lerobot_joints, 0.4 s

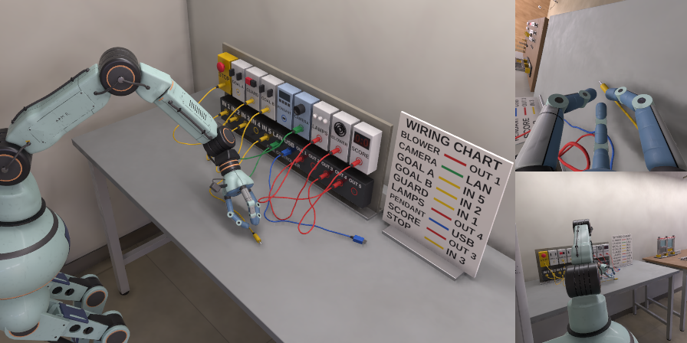R joints 19 43 89 110 -51 130, 478 -381 47, -8 -78 -62, 6 61 -79, 16, tips 0 -16 147, 14 8 147, -14 8 146. Torso joints 230. Base. Camera -138 -1333 1044, 45 67 -59, 83 -56 -1
{"j1.pos": 19.0, "j2.pos": 43.4, "j3.pos": 89.2, "j4.pos": 110.1, "j5.pos": -51.4, "j6.pos": 130.2, "grip.pos": 12, "thumb_x.pos": 0.0, "thumb_y.pos": -16.4, "thumb_z.pos": 146.8, "index_x.pos": 14.2, "index_y.pos": 8.1, "index_z.pos": 146.6, "middle_x.pos": -13.7, "middle_y.pos": 8.0, "middle_z.pos": 146.5, "t1.pos": 230.0, "forward.pos": 0.0, "left.pos": 0.0, "turn_left.pos": 0.0}

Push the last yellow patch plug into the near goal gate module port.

{"j1.pos": 19.1, "j2.pos": 44.7, "j3.pos": 88.8, "j4.pos": 109.6, "j5.pos": -51.0, "j6.pos": 131.3, "grip.pos": 12, "thumb_x.pos": 0.0, "thumb_y.pos": -16.3, "thumb_z.pos": 145.9, "index_x.pos": 14.6, "index_y.pos": 8.2, "index_z.pos": 146.7, "middle_x.pos": -13.1, "middle_y.pos": 7.5, "middle_z.pos": 145.8, "t1.pos": 230.0, "forward.pos": 0.0, "left.pos": 0.0, "turn_left.pos": 0.0}
